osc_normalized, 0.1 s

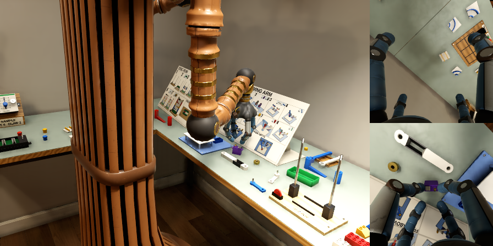R 479 -59 83, 0 1 -100, 29 96 1, 45, tips 0 -33 179, 32 0 179, 0 32 179, -32 0 179. L 241 723 262, 0 0 -100, 0 -100 0, 195, tips 0 110 179, 110 0 179, 0 -110 179, -110 0 179. Base. Camera -525 -964 652, 57 74 -36, 80 -59 4

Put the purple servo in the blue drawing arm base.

[0.000, 0.000, 0.000, 0.000, 0.000, 0.000, 0.54, 0.000, 0.000, 0.000, 0.000, 0.000, 0.000, 0.000, 0.000, 0.000, 0.000, 0.000, 0.000, 0.000, 0.000, 0.000, 0.000, 0.000, 0.000, -1.00, 0.000, 0.000, 0.000, 0.000, 0.000, 0.000, 0.000, 0.000, 0.000, 0.000, 0.000, 0.000, 0.000, 0.000, 0.000]
